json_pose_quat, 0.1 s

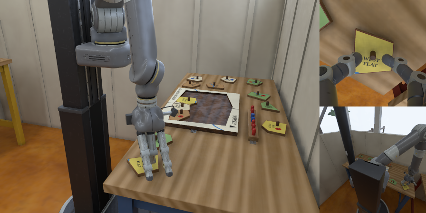R 335 -319 44, 0 0 -100, 59 -81 0, 36, tips 0 -32 175, 30 119 162, 0 27 178, -30 125 157. Base. Camera 578 -990 517, -27 88 -39, 96 29 1
{"arm": {"position": [0.335, -0.319, 0.044], "rotation": [0.001, -0.952, -0.308, 0.001], "gripper": 0.036, "thumb": [0.000, -0.032, 0.175], "index": [0.030, 0.119, 0.162], "middle": [0.000, 0.027, 0.178], "ring": [-0.030, 0.125, 0.157]}, "base": [0.000, 0.000, 0.000]}

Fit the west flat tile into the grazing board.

{"arm": {"position": [0.335, -0.319, 0.040], "rotation": [0.000, -0.952, -0.307, 0.001], "gripper": 0.028, "thumb": [0.000, -0.028, 0.175], "index": [0.030, 0.125, 0.157], "middle": [0.000, 0.024, 0.178]}}
